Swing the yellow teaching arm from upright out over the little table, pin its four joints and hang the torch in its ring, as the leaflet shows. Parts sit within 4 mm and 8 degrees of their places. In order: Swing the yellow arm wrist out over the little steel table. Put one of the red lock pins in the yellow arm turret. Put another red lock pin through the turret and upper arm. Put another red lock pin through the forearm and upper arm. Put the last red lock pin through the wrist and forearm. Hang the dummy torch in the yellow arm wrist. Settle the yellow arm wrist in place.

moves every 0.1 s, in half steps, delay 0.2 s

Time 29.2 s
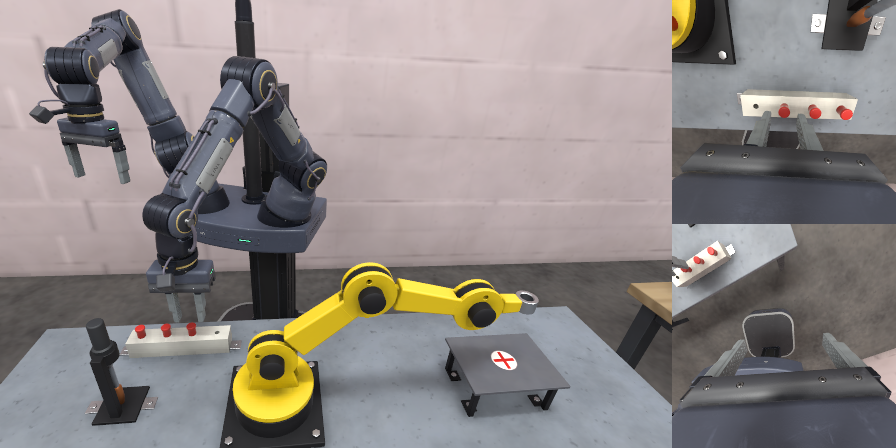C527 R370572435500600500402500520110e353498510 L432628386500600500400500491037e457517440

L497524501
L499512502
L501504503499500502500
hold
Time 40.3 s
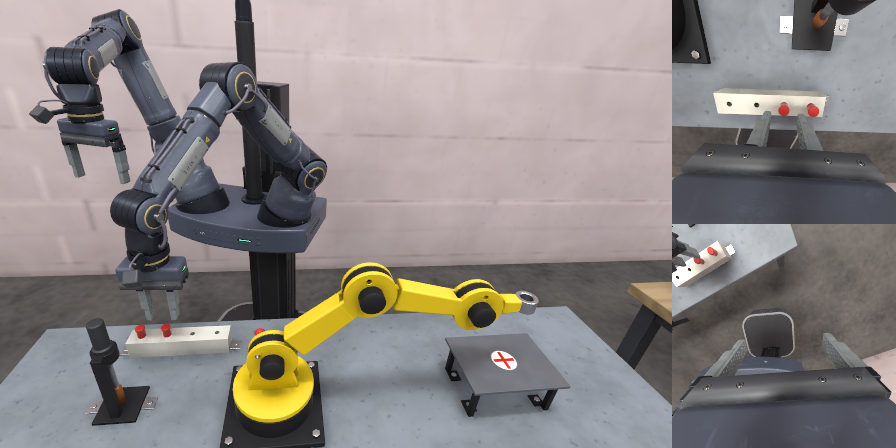C527 R370572435500600500402500520110e353497510 L419625384500600500400500491037e445520442

L501508503
L502520501
L500536500
L500544500
L499540502500502500500
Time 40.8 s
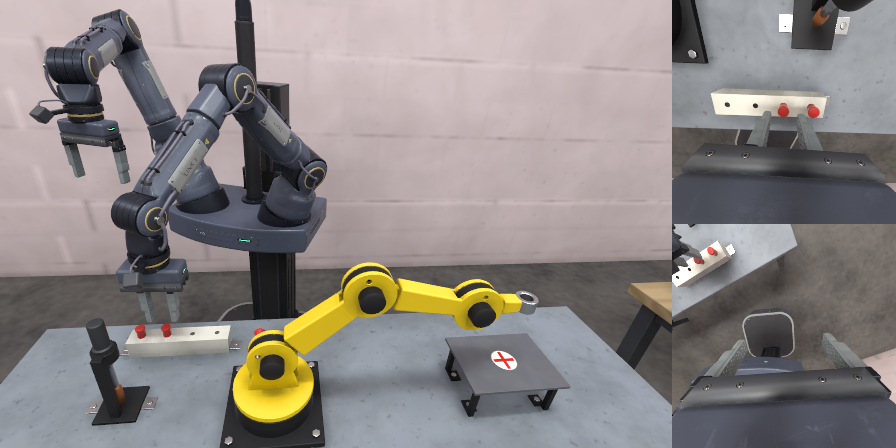C527 R370572435500600500402500520110e353497510 L419628384500600500400500491037e444522441

L501526503
L502512501
hold
hold
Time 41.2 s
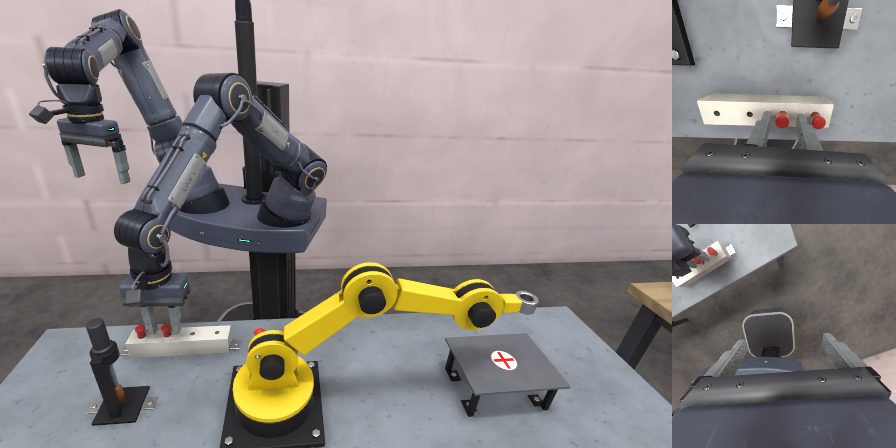C527 R370572435500600500402500520110e353497510 L419635384500600500400500491037e443525438

L501498503500500500464
hold
hold
hold
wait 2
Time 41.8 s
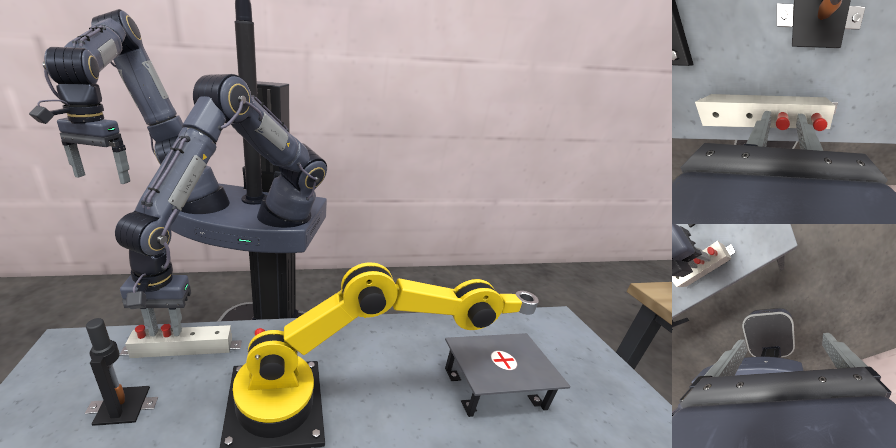C527 R370572435500600500402500520110e353497510 L419636384500600500400500491030e443525438

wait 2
L502496501
L499480502
L499460502
L501436503
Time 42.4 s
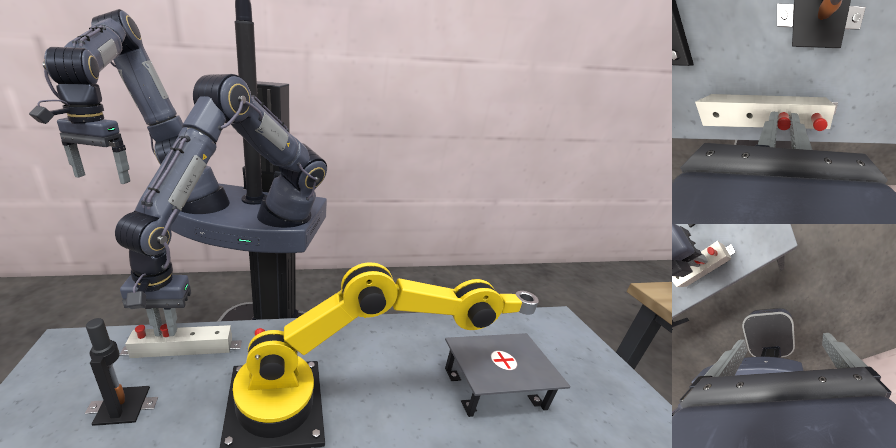C527 R370572435500600500402500520110e353498510 L419635384500600500400500491018e443525439

L508422500496500501500
L532430499484498499500
L558446497473498498500
L576460496466498496500
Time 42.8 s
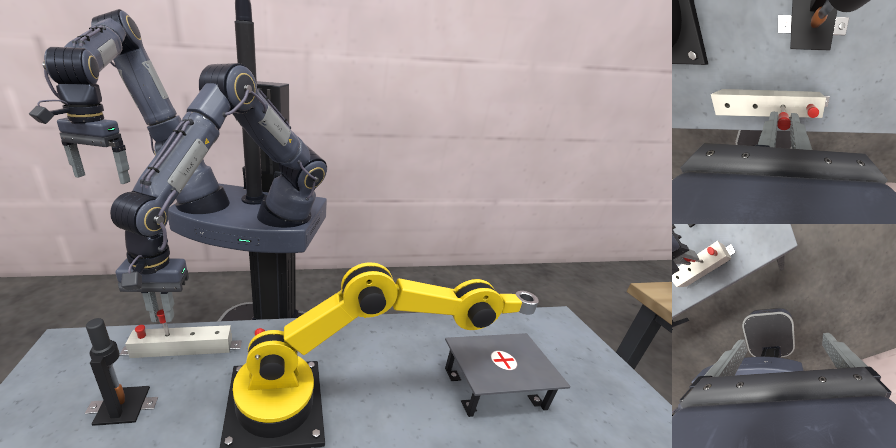C527 R370572435500600500402500520110e353497510 L420622384500600497400499491018e447516445

L583466496464498495500
L583466496461498496500
L583466494461498496500
L583466494462498494500
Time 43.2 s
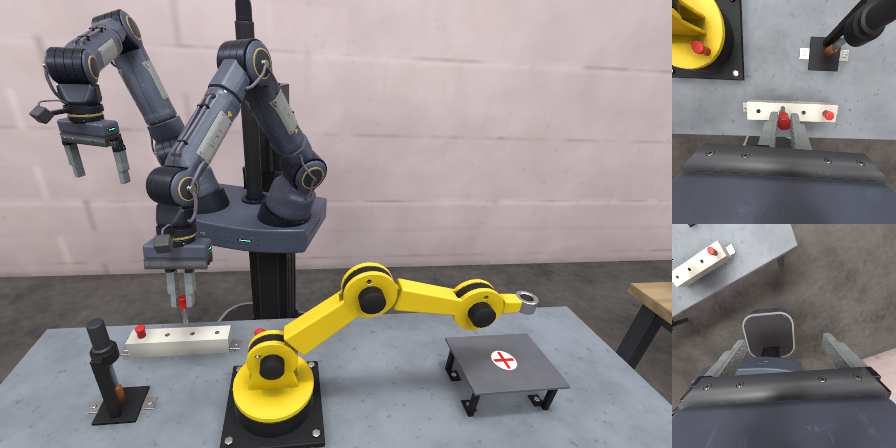C527 R370572435500600500402500520110e353497510 L434615383502597476401500490018e452508454

L583466494460498494500
L581464494461496496500
L584462493459496496500
L584460493461498496500
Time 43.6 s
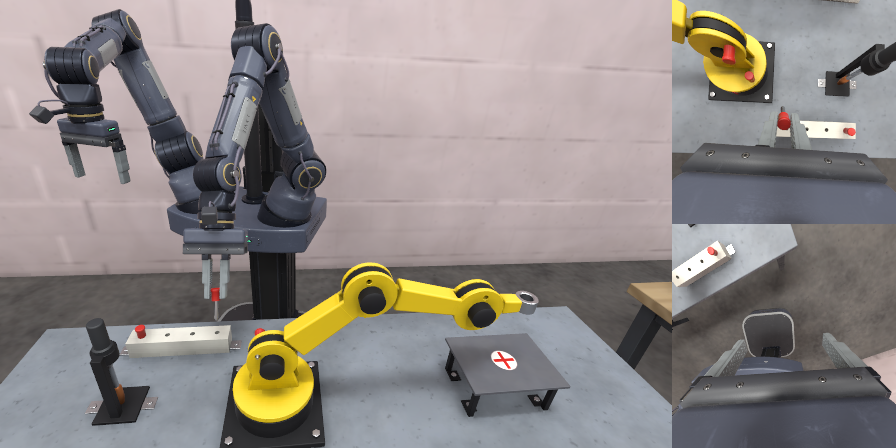C527 R370572435500600500402500520110e353498510 L453607381505585448401499489017e456501468

L584460493460498494500
L585458495459498496500
L583458496459498496500
L580458498461498496500
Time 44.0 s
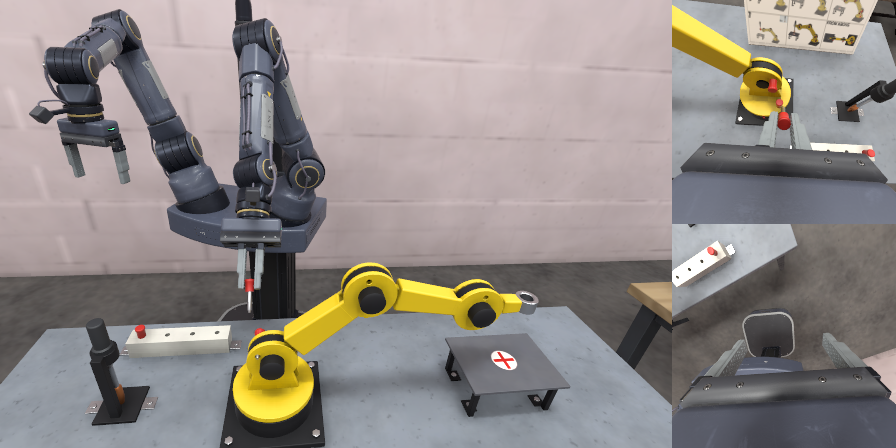C527 R370572435500600500402500520110e353498510 L470599379508567426401499488018e453500472

L580458498461496496500
L582456498459496496500
L584456499459498496500
L584458499461498496500e534518437
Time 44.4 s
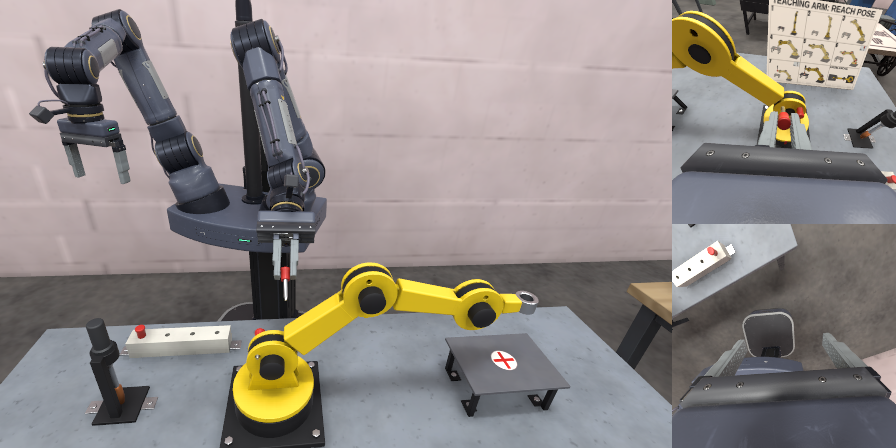C527 R370572435500600500402500520110e353497510 L487590379511544411401497486018e455501467

L586460499461498496500e539524428
L579462501461498496500
L572464504463498497500
L552470501473498498500
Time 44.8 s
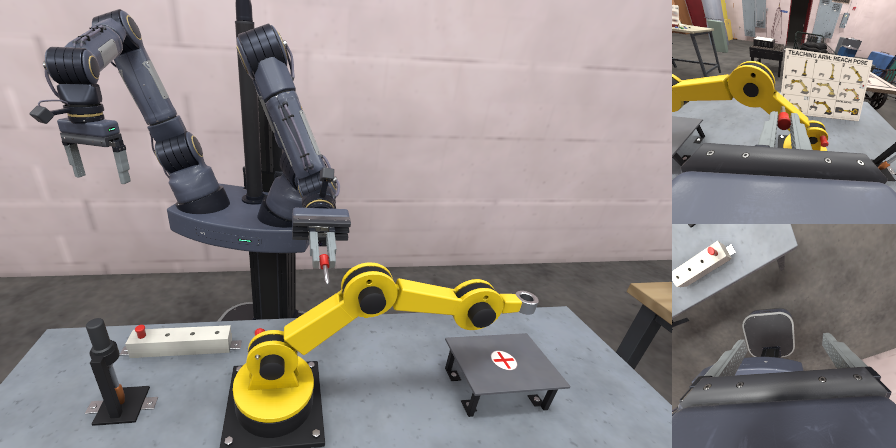C527 R370572435500600500402500520110e353498510 L502583378513521403401496486018e460504457

L535478501482500498500
L516488501
L506496502496500499500
hold
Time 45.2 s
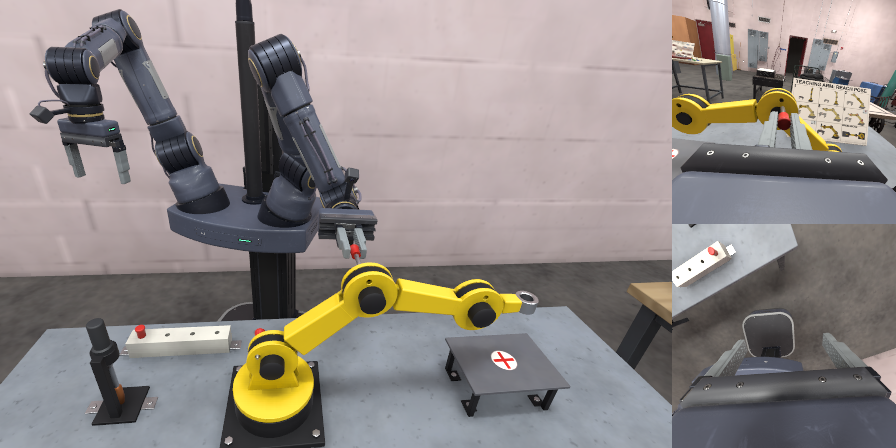C527 R371572435500600500402500520110e353498510 L514577378514501401401495486018e469508447

hold
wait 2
L500498500500502500500
L501496496
L502494492500504500500
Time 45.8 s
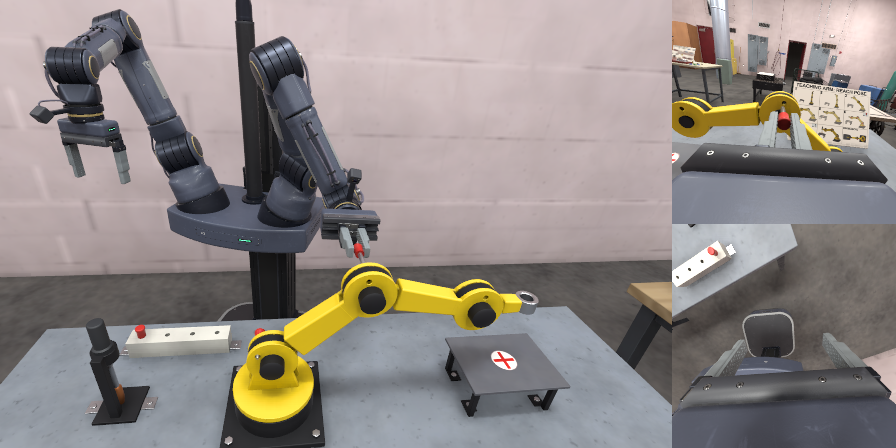C527 R371572435500600500402500520110e353498510 L515577378514500401401495486018e470509446

L501494490
L502496486498504499500
L501498484
L504498480e493510489
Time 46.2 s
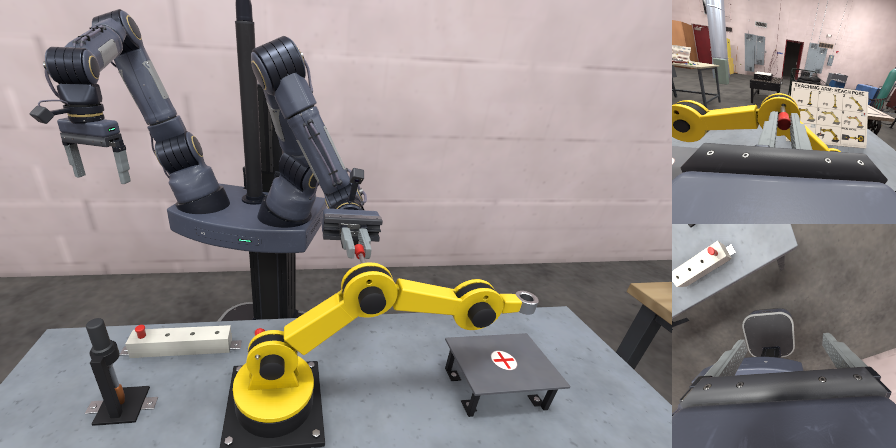C527 R371572435500600500402500520110e353498510 L515576375511499401401495489018e470509445

L505498478e490508491
L505498476e495506490
L505498476e497506491
L505498476e496506492
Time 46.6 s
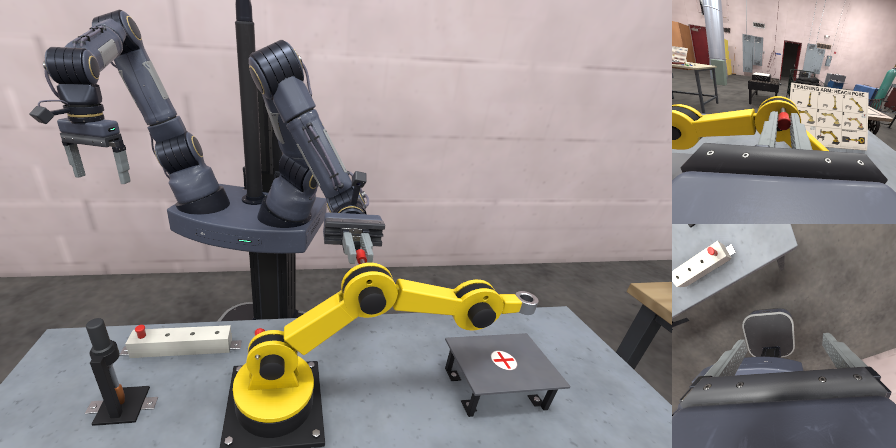C527 R370572435500600500402500520110e353498510 L515576371511499401401495489018e470511444

L503498482500498500500e496506492
L502498488e498504493
L502500494e499502496
Le499502497
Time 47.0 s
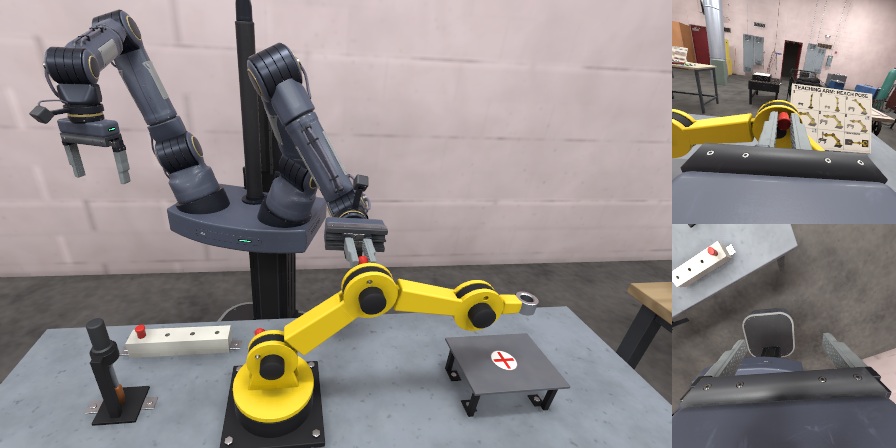C527 R371572435500600500402500520110e353498510 L516576366511499401401495489018e469512442

hold
hold
L499498502500500500519
hold
hold
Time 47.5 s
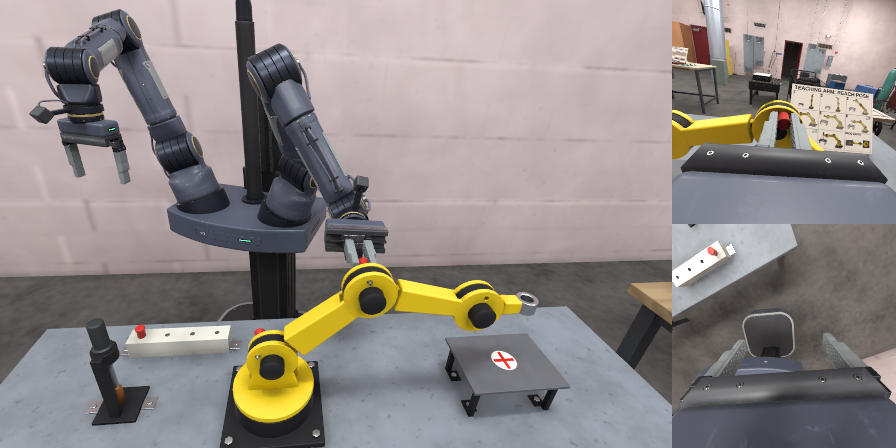C527 R371572435500600500402500520110e353498510 L516576366511499401401495489018e469512442

hold
hold
hold
L500498506
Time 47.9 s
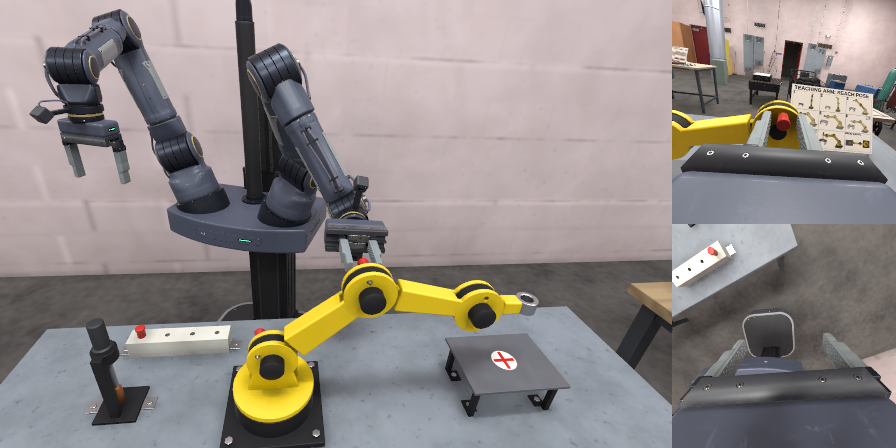C527 R371572435500600500402500520110e353498510 L516576366511499401401496489037e469512442

L498498518
L494500534
L485504550504500501500
L472510556510500501500e488478532
L448520540520502502500e467474546
